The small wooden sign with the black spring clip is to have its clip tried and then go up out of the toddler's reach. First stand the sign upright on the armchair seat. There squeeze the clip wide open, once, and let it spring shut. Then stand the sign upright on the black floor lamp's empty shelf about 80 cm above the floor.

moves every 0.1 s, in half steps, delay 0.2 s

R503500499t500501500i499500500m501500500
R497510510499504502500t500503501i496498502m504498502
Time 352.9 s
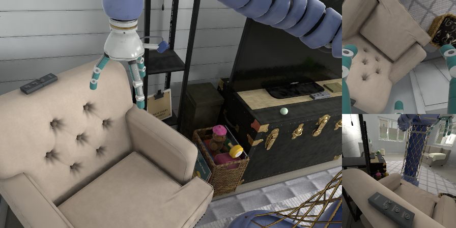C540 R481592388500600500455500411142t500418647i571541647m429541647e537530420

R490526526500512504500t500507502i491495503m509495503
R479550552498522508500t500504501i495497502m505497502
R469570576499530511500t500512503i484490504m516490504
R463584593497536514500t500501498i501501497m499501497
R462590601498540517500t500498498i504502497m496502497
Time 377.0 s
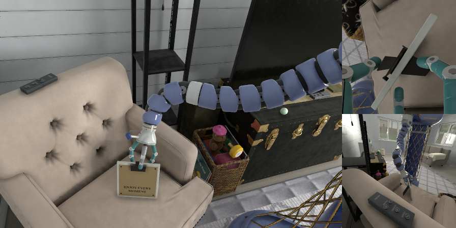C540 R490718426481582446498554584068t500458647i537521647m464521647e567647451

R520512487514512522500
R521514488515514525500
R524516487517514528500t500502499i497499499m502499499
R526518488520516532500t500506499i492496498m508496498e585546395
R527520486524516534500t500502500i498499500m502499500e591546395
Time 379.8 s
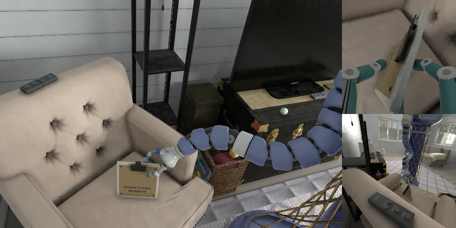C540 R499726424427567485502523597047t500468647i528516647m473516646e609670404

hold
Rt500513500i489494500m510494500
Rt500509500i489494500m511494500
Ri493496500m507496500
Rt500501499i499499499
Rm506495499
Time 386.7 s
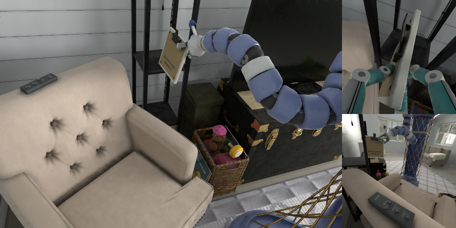C540 R525621518452552571588530537005t500485646i508506643m499507645e588608415

R453504619501504503500
R453504610
R457506606
R459508598
R461508592
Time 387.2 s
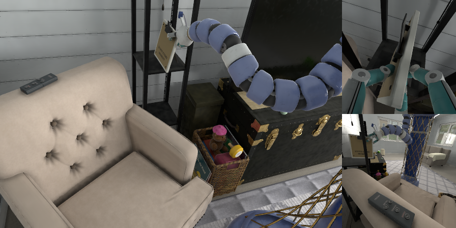C540 R517622541456552573590530533005t500485646i508506643m499507645e580609435

R470514570
R480518546
R491514522
hold
hold
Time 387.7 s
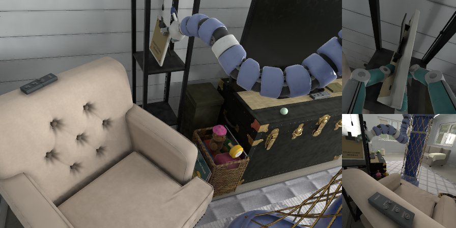C540 R509625559455551573589530533005t500485646i508506643m499507645e577610455

hold
hold
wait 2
R500496496
R498492495
hold
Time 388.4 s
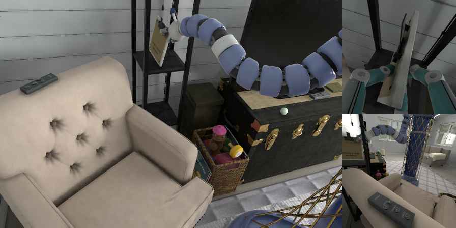C540 R509626560455551573589531534005t500485646i508506643m499507645e577610456

R500492496
hold
hold
hold
R501508498497500501500
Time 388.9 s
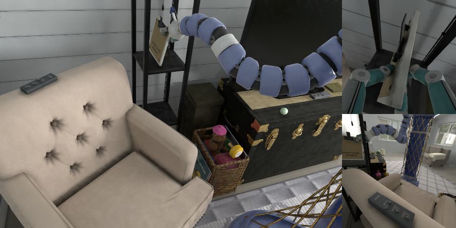C540 R508625560455551573589531534005t500485646i508506643m499507645e577610456

R500514500493500501500
R500520500491500500500
R498520499493500501500
R499518497
R501514498497500501500
hold
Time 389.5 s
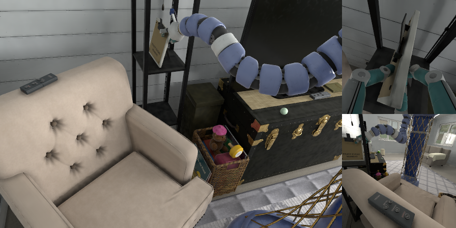C540 R508628560455555570589532532005t500485646i508506643m499507645e577610458

hold
hold
hold
R501500498
hold
R502500496502500501500
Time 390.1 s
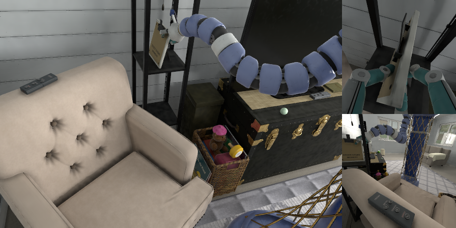C540 R508629560455555570589533532005t500485646i508506643m499507644e577610458

R500500496
R501498498500500500500
R501498498500500500500
hold
hold
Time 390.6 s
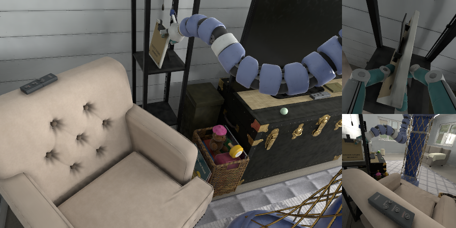C540 R508629560455555570589533531005t500485646i508506643m499507644e577610458

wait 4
R501500498500500500500t500526484i475484479m526480474
Rt500511495i489493494m511491492
Rt500499500i501500500m499500500
Rt500497500i502502500m498501500
Rt500496500i503502500m496502500
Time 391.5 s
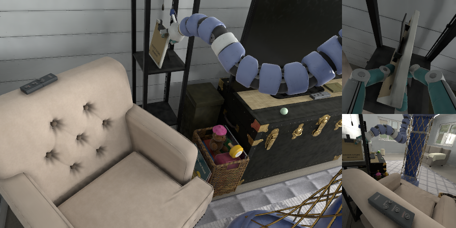C540 R509629560455556570589533531007t500484647i509506644m498507645e577609459

Rt500486499i512507501m481508500
Rt500485500i512506502m476509501
Rt500493500i511505502m481506501
Rm491502501
Ri503501501m498499500
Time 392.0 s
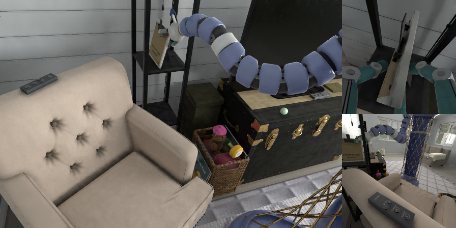C540 R509629561455555570589533531040t500469646i521513646m477516646e577610459

R501498494t500499500i503502500m499500500
R506494483t500499500i503502500
R513486469t500496500i505503500m496502500
R525472450
R536460435t500495500i505502500m495502500
R542456418t500496500i504502500
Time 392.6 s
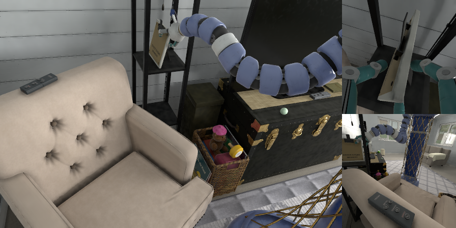C540 R509628559454556570589533532046t500469646i527516646m473516646e577609456

R543464403501500498500t500495500i504502500m496502500
R543472390i503502500m497502500
R543478381t500495500i504503500m496503500
R541478375
R539480374t500496500i504502500m496502500
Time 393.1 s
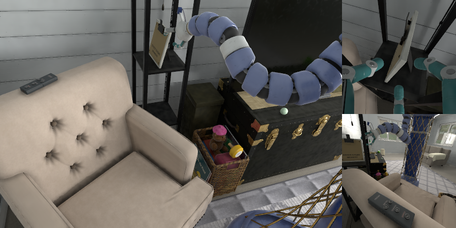C540 R518620540453555569588534533060t500461646i533519646m467519646e580606434

R534484385
R530488406
R519494438
hold
R504500487
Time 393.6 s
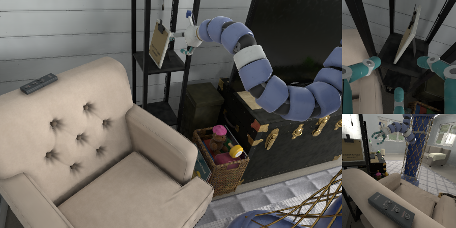C540 R525616518453555569588533533069t500457646i537521646m463521646e586604414

R503502495
hold
hold
hold
hold
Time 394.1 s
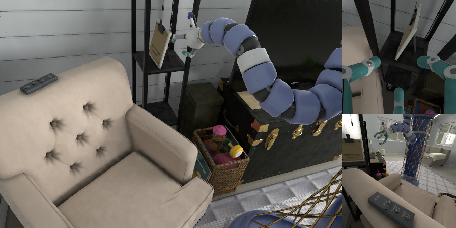C540 R525616516454555570589533532070t500457646i537521646m463521646e587604413

hold
hold
hold
hold
hold
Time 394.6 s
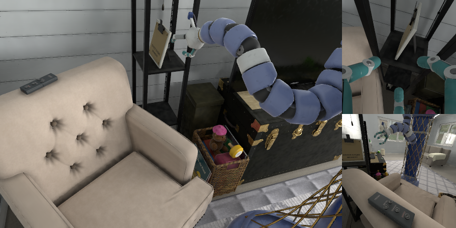C540 R525616516454555570589533532070t500457646i537521646m463521646e587604413

hold
hold
hold
hold
hold
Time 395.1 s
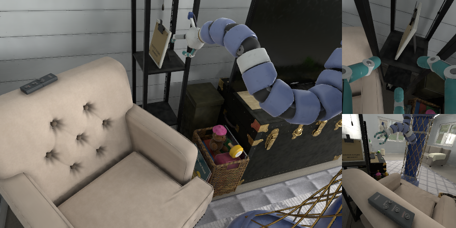C540 R525616516454555570589533532070t500457646i537521646m463521646e587604413

done
